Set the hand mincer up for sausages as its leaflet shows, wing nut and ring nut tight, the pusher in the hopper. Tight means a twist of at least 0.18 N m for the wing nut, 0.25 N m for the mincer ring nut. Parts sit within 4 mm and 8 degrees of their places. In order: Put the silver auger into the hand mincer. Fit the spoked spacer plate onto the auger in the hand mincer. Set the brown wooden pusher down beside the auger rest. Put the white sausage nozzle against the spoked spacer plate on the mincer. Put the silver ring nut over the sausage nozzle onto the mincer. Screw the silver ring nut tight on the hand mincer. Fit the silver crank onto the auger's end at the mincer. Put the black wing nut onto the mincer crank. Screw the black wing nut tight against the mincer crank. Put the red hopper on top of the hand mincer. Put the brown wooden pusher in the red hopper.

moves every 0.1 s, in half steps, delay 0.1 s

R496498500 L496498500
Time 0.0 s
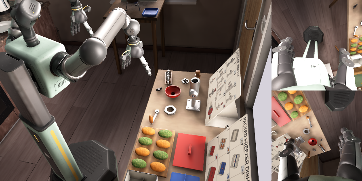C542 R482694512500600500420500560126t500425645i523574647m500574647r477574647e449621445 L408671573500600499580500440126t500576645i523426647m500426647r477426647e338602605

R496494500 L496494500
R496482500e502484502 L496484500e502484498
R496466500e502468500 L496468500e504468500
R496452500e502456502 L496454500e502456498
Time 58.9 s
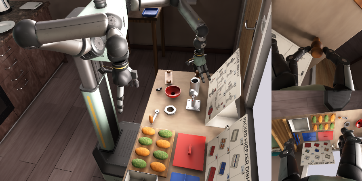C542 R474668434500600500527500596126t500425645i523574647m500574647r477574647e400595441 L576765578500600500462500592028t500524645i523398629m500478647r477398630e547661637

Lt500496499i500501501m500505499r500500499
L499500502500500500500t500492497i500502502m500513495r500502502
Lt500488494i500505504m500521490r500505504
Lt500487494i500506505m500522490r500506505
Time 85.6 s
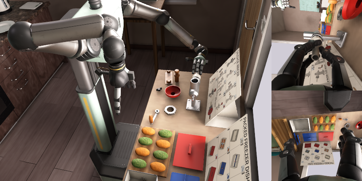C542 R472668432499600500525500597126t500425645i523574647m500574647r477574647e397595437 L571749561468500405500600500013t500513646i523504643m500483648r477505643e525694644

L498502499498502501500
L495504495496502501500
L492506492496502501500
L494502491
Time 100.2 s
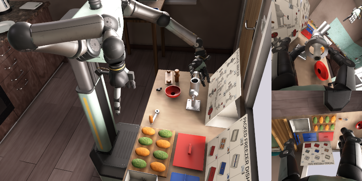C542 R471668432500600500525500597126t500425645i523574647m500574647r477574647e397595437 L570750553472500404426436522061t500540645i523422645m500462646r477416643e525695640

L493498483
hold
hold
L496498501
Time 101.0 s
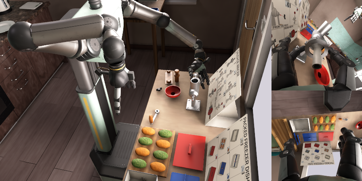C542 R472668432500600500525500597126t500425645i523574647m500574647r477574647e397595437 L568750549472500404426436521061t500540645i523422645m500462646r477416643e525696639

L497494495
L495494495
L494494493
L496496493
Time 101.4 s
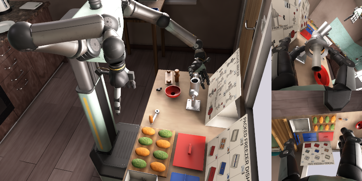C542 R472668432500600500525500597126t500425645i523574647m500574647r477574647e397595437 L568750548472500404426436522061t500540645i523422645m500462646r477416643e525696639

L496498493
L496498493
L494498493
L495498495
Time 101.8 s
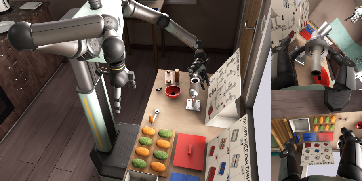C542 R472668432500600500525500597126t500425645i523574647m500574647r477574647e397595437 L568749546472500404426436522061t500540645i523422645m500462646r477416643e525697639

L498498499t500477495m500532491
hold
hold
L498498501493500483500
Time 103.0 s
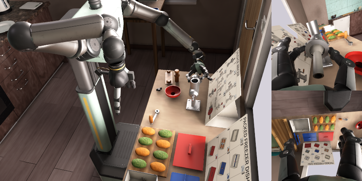C542 R471668432500600500525500597126t500425645i523574647m500574647r477574647e397595437 L567749545473500404415546524060t500541645i523422645m500463646r477416643e524696643

L501494502467500393500
L500494500468500395500
L500494500467500393500
L501494502468500395500
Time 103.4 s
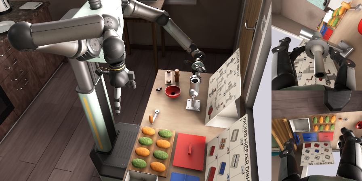C542 R472668432500600500525500597126t500425645i523574647m500574647r477574647e397595437 L567749545473499404486599503060t500541645i523422645m500463646r477416643e525694643

L501494502470500394500e509500479
L500494500470500394500
L500494500468500395500
L500494500466500393500
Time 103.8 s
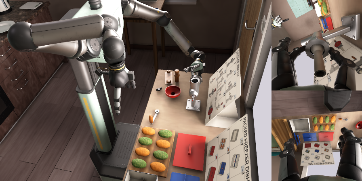C542 R472668432499600500525500597126t500425645i523574647m500574647r477574647e397595437 L567749545472500404553583485060t500542645i523422645m500464646r477416643e526694640

L500494500466500393500
L500492500467500393500
L500492500468500395500
L500492500468500395500
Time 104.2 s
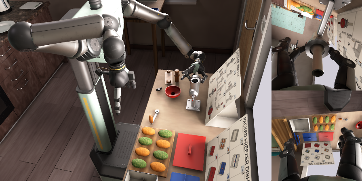C542 R472668432499600500525500597126t500425645i523574647m500574647r477574647e397595437 L567750545472500404595514472060t500541645i523422645m500463646r477416643e526696635

L500492500466500395500e488530456
L500492500466500395500m500534490
L498492501468500395500e491520473
L496494501467500393500e497506490
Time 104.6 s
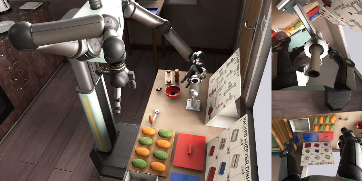C542 R472668432499600500525500597126t500425645i523574647m500574647r477574647e397595437 L567750545472500404574436478060t500539644i523422645m500461646r477416643e524702627

L496494501468500395500e499502498
L496496501468498395500e499500498
L498496501468498395500e499500498
L499496502468500397500e500500500
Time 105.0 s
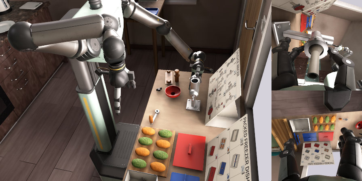C542 R472668432500600500525500597126t500425645i523574647m500574647r477574647e397595437 L567750545472500404503400499060t500538644i523422645m500460646r477416643e524702626

L501496502468500395500e499502498
L500496500467500393500e500500500
L500494500469498399500e500500500
L501494502472498410500e499502498
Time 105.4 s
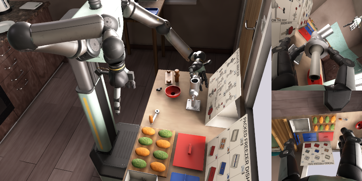C542 R471668432500600500525500597126t500425645i523574647m500574647r477574647e397595437 L567750545472501404431430519060t500539645i523422645m500461646r477416643e524702626

L502494501478500423500
L502494499482500441500
L500492500486500454500
L501492502491500475500
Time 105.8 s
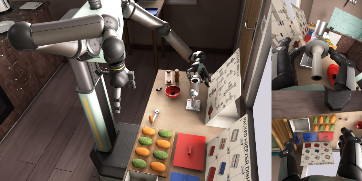C542 R471668432500600500525500597126t500425645i523574647m500574647r477574647e397595437 L567750545473501404406478526060t500541645i523422645m500463646r477416643e524704624

hold
hold
L497498503500500500500
hold
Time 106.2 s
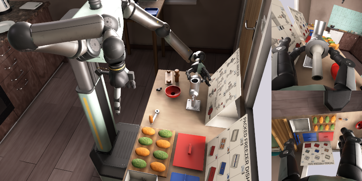C542 R471668432500600500525500597126t500425645i523574647m500574647r477574647e397595437 L567750545473501404405486527060t500541645i523422645m500463646r477416643e523705622

hold
hold
L497498503500500500500
hold
hold
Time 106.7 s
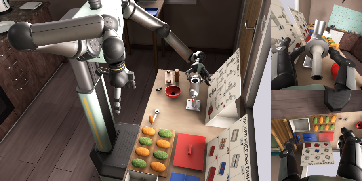C542 R471668432500600500525500597126t500425645i523574647m500574647r477574647e397595437 L567750545473501404404486526060t500541645i523422645m500463646r477416643e523705622

hold
L499496502t500477496m500532492
L501494502t500489499m500516498r500498499
L501492502498502501500t500501500m500500501r500499500
Lm500499500
L500494500501500504500
L498496501505500519500t500499500m500499500r500501500
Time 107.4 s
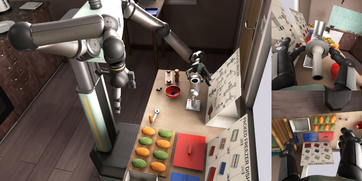C542 R472668432500600500525500597126t500425645i523574647m500574647r477574647e397595437 L567749545472500404405486527064t500543645i523422645m500462647r477415643e523705623

L498498501510500539500t500501500i500497499m500498500r500498499e511480526
L499498502518500561500t500504500i500493497m500494500r500496497
L497500505525500580500t500508500i500486492m500491500r500489492
L497502503529500596500t500509500i500483489m500490500r500490492
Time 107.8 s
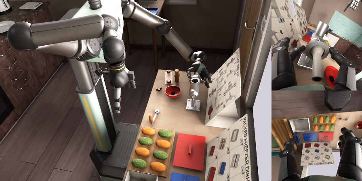C542 R471668432500600500525500597126t500425645i523574647m500574647r477574647e397595437 L568749545473500404413458525068t500545645i523419644m500459646r477413641e525701627

L497500503532500605500t500507500i500485489
L496498501531500610500t500503500i500490492r500492494
L496498501534500611500t500501500i500494495r500488490
L497500503534500611500t500499500
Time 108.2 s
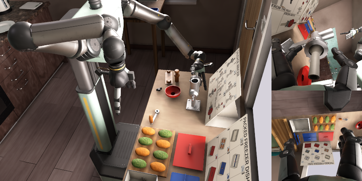C542 R472668432500600500525500597126t500425645i523574647m500574647r477574647e397595437 L567749545472500404480402506085t500553645i523401632m500450646r477407637e526696636

L497500503534500611500i500498498r500492493
L497500503534500611500r500496496
L499498502534500611500r500496496
L496498501533500609500
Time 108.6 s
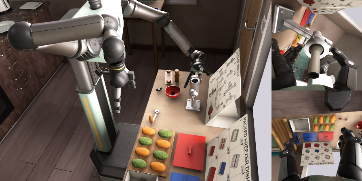C542 R472668432500600500525500597126t500425645i523574647m500574647r477574647e397595437 L567749545472500404553416485085t500552645i523398630m500450646r477401632e526695640

L496498501534500611500r500496496
L499498502533500609500
L499498502533500609500
L499498502533500609500
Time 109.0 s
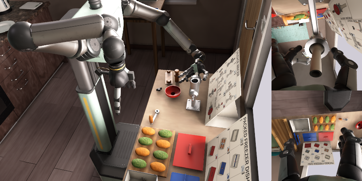C542 R472668432500600500525500597126t500425645i523574647m500574647r477574647e397595437 L567749545472500404596500472085t500552645i523398629m500450646r477401633e524695643

L498496501532500612500
L498498501532500612500r500496496
L498498501534500611500
L498496501533502609500
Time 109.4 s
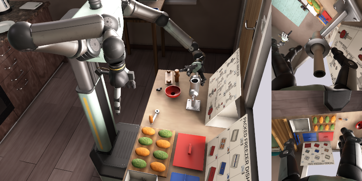C542 R472668432500600500525500597126t500425645i523574647m500574647r477574647e397595437 L567749545473499404560578482085t500552645i523398629m500450646r477401633e523696642

L498498501531502610500r500496496
L500498500534500611500
L499498502533500609500
L498498501534500611500r500496496
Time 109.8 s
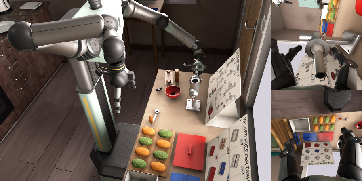C542 R472668432499600500525500597126t500425645i523574647m500574647r477574647e397595437 L567749545473500404491600502085t500552645i523398629m500450646r477402633e524698639

L498500501533500609500
L498498501532500612500e512500466
L499498502531500608500
L499498502528500592500r500496496
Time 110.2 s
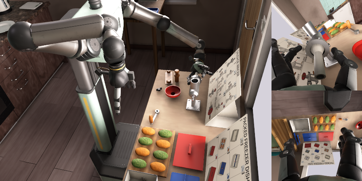C542 R472668432500600500525500597126t500425645i523574647m500574647r477574647e397595437 L567749545473500404420556522085t500552645i523398629m500450646r477402633e525699633

L498498501522500575500r500494494
L496498501517500556500
L496498501513502542500
L498498501507500525500r500496496e506496490
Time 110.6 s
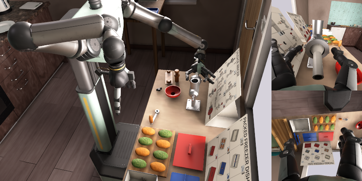C542 R472668432500600500525500597126t500425645i523574647m500574647r477574647e397595437 L568749545473500404404497527085t500552645i523398629m500450646r477401633e527698627

hold
L497498503
hold
L497498503t500498500m500502500
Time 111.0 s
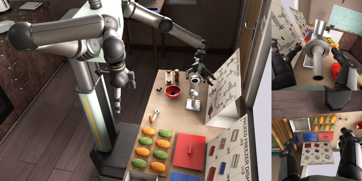C542 R471668432500600500525500597126t500425645i523574647m500574647r477574647e397595437 L568749545473500404405485527085t500552645i523398629m500450646r477401633e528698626

Lt500495500m500506500r500496496
Lt500492500m500509500
Lt500489500m500511500
Lm500505500
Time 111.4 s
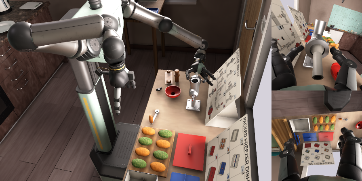C542 R472668432500600500525500597126t500425645i523574647m500574647r477574647e397595437 L568749545473500404405486527073t500547645i523398629m500456646r477402633e528698626

Lt500493500m500505500
L498496501499500496500t500505500
L498496501495500481500t500497500i500502502m500515498r500498498
L498498501488500462500t500487498i500505504m500527494r500501500
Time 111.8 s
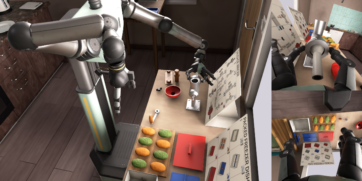C542 R471668432500600500525500597126t500425645i523574647m500574647r477574647e397595437 L568749545473500404404489527065t500544645i523398629m500461646r477402633e527698626

L496498501482502439500t500481497i500506505m500532491r500504503
L495496503477500419500t500481497i500506505r500504503
L495498503471500406500t500476496i500506505m500534490r500503502
L497498503469500399500i500507505r500502501
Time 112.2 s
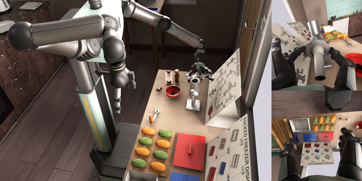C542 R472668432499600500525500597126t500425645i523574647m500574647r477574647e397595437 L568749545473500404412541525061t500543645i523404634m500465646r477409639e526698632

L497498503470500396500t500477496i500507504
L497498503467500393500i500507504
L499498502468500395500i500507504m500535490r500497498
L499498502468500395500i500507504
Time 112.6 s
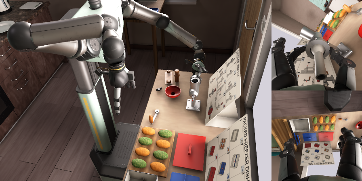C542 R471668432500600500525500597126t500425645i523574647m500574647r477574647e397595437 L567749545472499404470595508060t500543645i523413640m500464646r477415643e524698638

L499498502468500395500i500507504
L501498502468500395500i500506503
L500498500468498395500
L500498500468498395500
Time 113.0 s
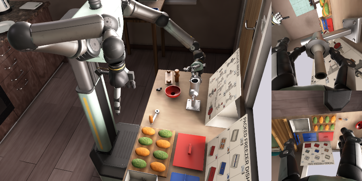C542 R471668432500600500525500597126t500425645i523574647m500574647r477574647e397595437 L566749545472500404547587486060t500543645i523420644m500465647r477415642e524696642

L502496501467500393500
L502496501467500393500
L502496499467500393500
L502494499468500395500
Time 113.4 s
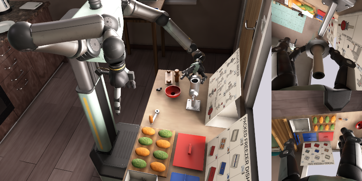C542 R472668432499600500525500597126t500425645i523574647m500574647r477574647e397595437 L566750545472500404594522473060t500542645i523421645m500464647r477414642e524695643

L502494501467500393500
L502494499468500395500
L500492500467500393500
L500492500468500395500
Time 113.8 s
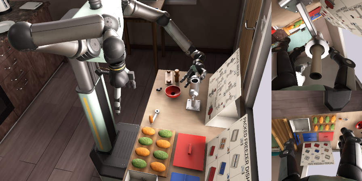C542 R472668432499600500525500597126t500425645i523574647m500574647r477574647e397595437 L567750544472500404578442477060t500541645i523421645m500463647r477414642e525694641

L500492500468502395500
L500492500468500395500
L498494501468500395500t500481497i500501501m500538488
L498494501468500395500
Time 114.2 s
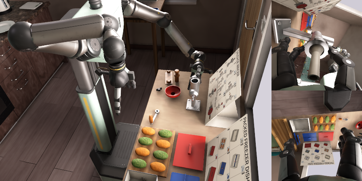C542 R472668432499600500525500597126t500425645i523574647m500574647r477574647e397595437 L567750544472501404511401496060t500540645i523421645m500462647r477414642e526695637

L500494500467500393500
L500494500467500393500
L498494501466500395500
L498494501468500401500
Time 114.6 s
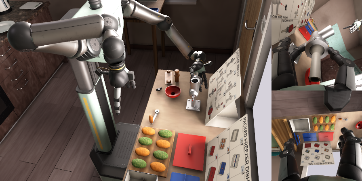C542 R471668432500600500525500597126t500425645i523574647m500574647r477574647e397595437 L567750544472501404436426518060t500541645i523422645m500462647r477414642e527697631

L498492501475500420500e491522473
L498494501480500441500e494512487
L499494502485500458500
L499492502490500470500
